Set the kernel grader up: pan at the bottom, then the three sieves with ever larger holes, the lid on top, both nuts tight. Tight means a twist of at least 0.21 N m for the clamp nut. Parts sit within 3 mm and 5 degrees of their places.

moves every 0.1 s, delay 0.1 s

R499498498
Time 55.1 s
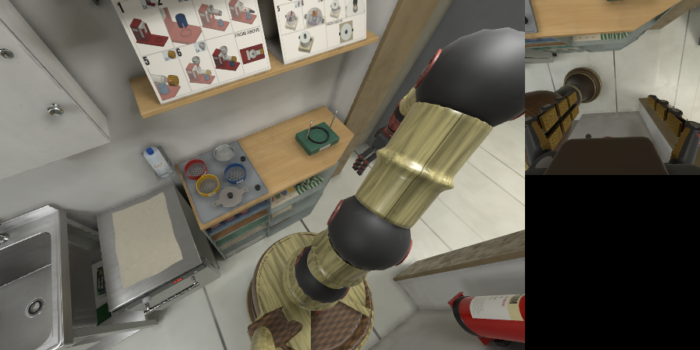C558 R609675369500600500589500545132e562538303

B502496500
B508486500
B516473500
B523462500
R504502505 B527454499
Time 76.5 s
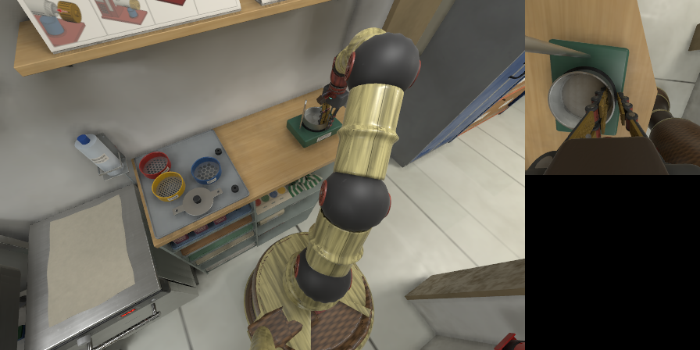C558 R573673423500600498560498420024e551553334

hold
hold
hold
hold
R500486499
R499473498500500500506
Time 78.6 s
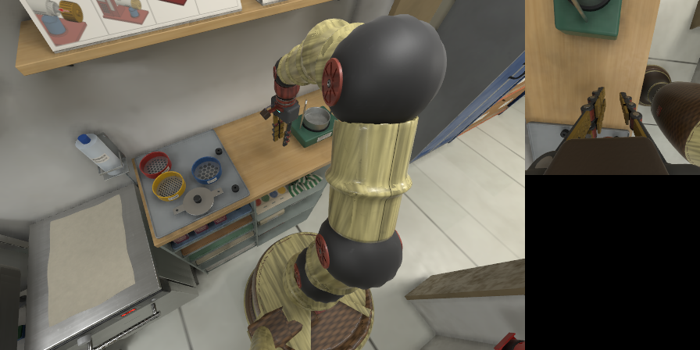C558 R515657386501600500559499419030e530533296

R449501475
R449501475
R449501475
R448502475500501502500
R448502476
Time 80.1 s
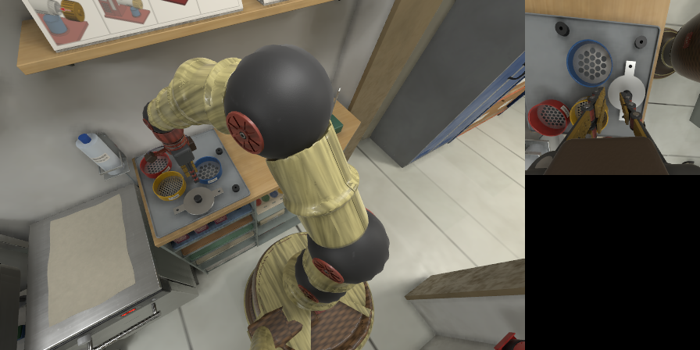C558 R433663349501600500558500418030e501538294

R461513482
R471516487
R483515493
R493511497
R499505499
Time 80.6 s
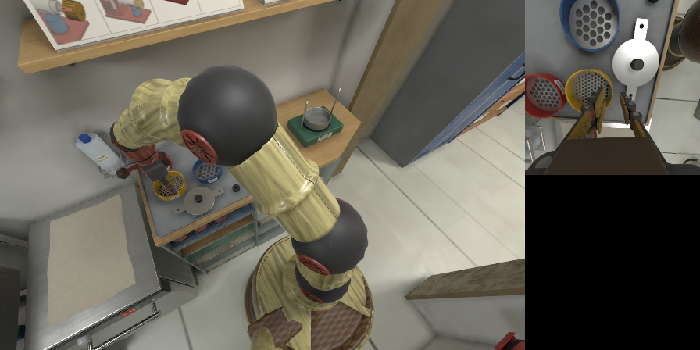C558 R418671342501600500558499418030e492543295

hold
Re495497503
hold
hold
R501509501
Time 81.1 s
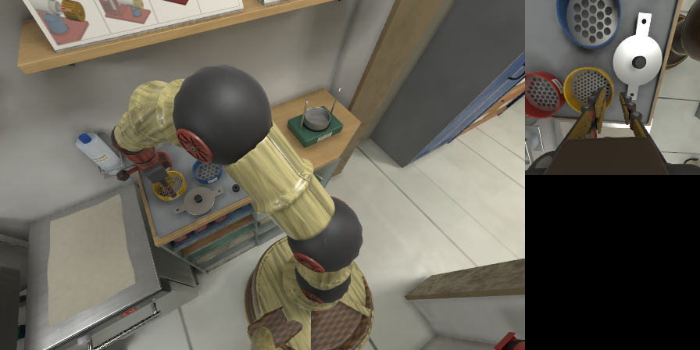C558 R417672342500600500558500418030e491543296

R501518501
R502523501
R501521500
R502517499
R502510499
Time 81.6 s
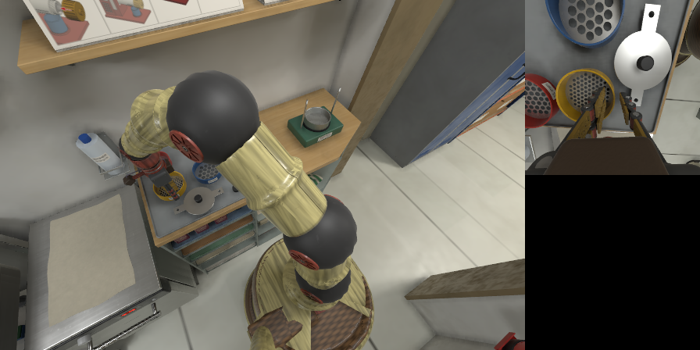C558 R417681343500600499558499418030e487546298

R502504500
hold
hold
R501498499500500500470
hold
hold
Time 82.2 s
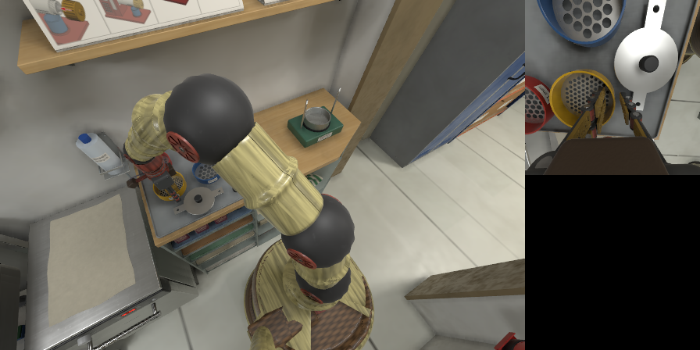C558 R417685342500600500558500418030e486548299

hold
hold
hold
hold
hold
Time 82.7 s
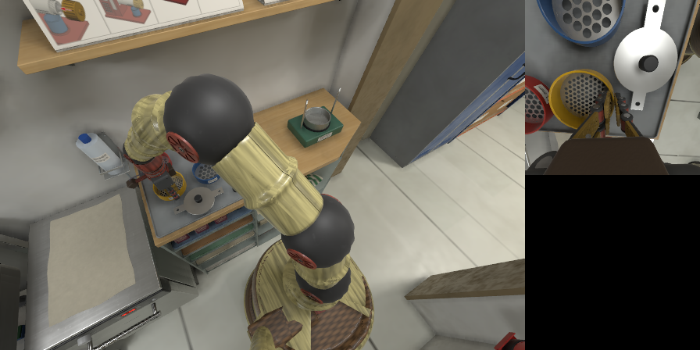C558 R417685342500600500558500418007e486548299

hold
hold
hold
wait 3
R503498501
hold
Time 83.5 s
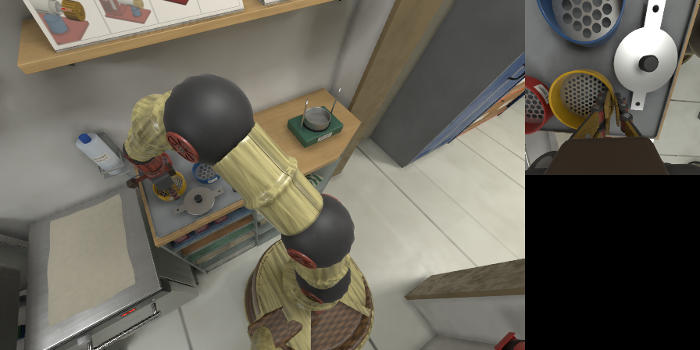C558 R417685343500600500558500418006e486548299

hold
hold
R504487500
R509474501
R521465504
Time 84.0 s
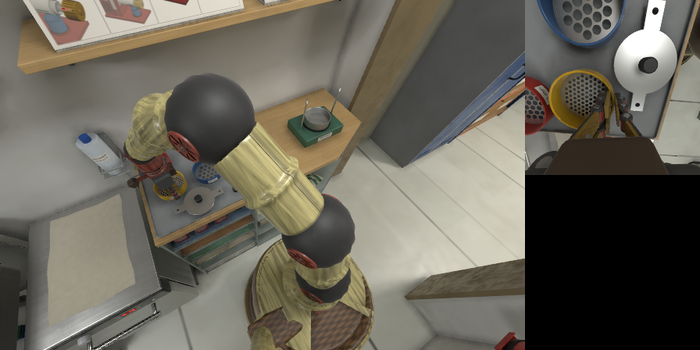C558 R419682343500600500558500418006e489545298

R535464507
R546467511
R549471512
R551477513
R552480513501500499500
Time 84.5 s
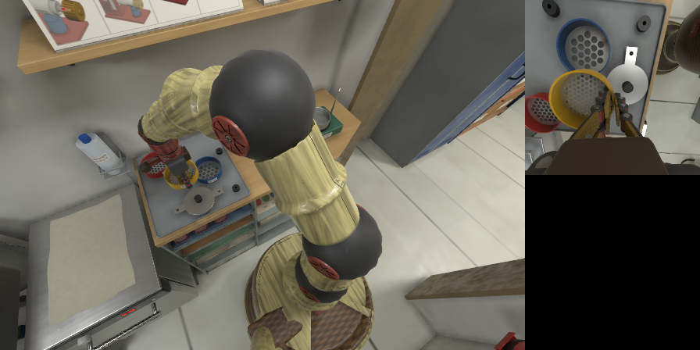C558 R438666347499600499558500418006e507536292

R553482514
R554483515
R555485516
R555488516
R555490516
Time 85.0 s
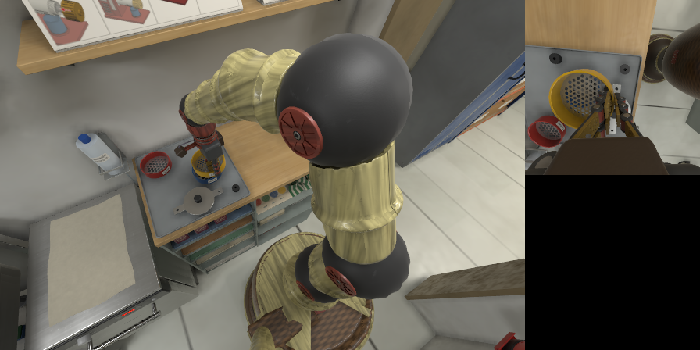C558 R463659354499600500558501418006e520531287

R555491516
R555491517
R555492517
R555493517
R555494518
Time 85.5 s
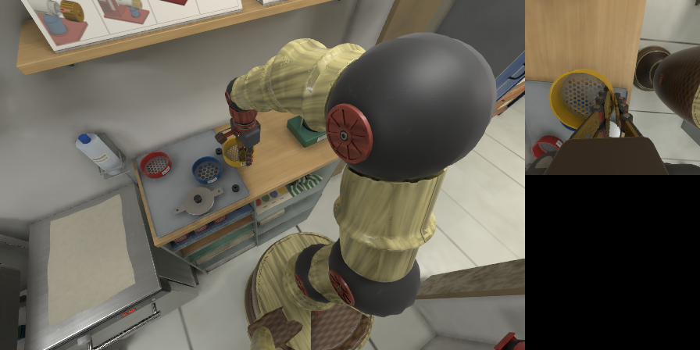C558 R490655362498600500558501418006e529530282

R555495519
R555495519
R555495520
R555496520
R554496520
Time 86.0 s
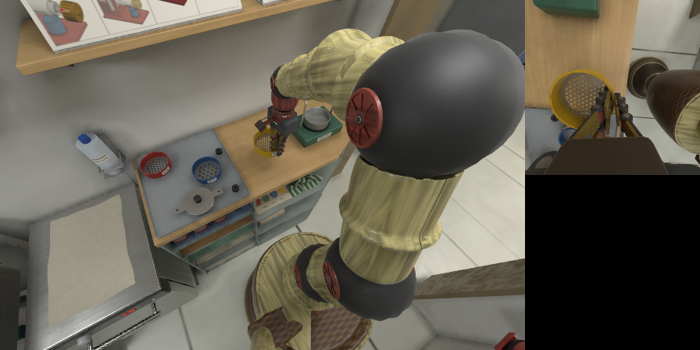C558 R521652373498600500558501418006e534530284

R553496521
R553497523
R553497524502500499500
R552497525
R550497527
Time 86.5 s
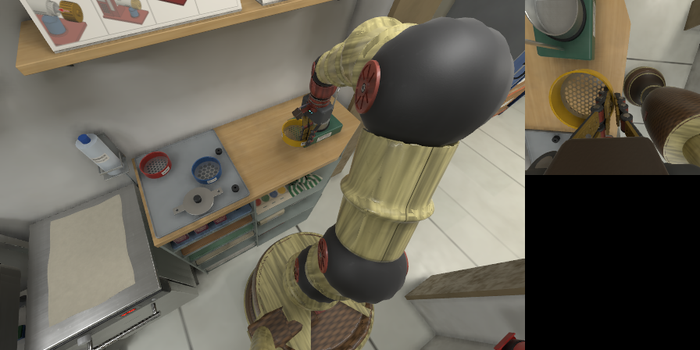C558 R549651384498600500558501418006e540532294

R548498530
R545499533
R540500539
R532500543
R518502548
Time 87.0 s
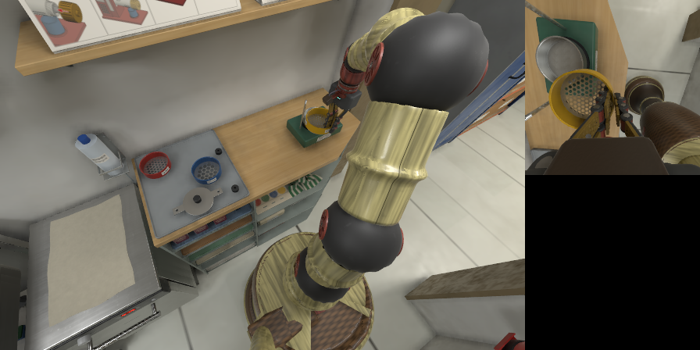C558 R572652402498600500558501418006e548538312

R505505549
R496510542
R492514530
R493514516
R497510506
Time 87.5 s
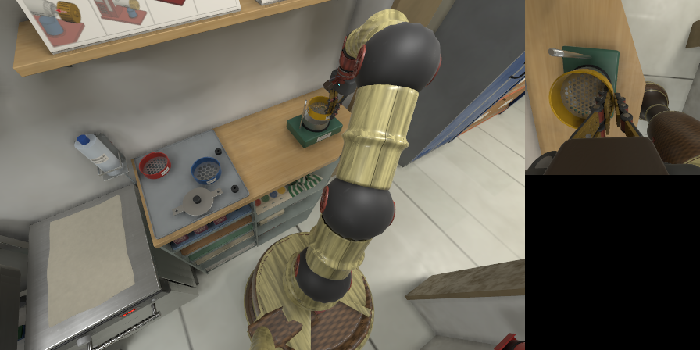C558 R573657422499600500558500418006e550548327

R499505500
hold
hold
hold
hold
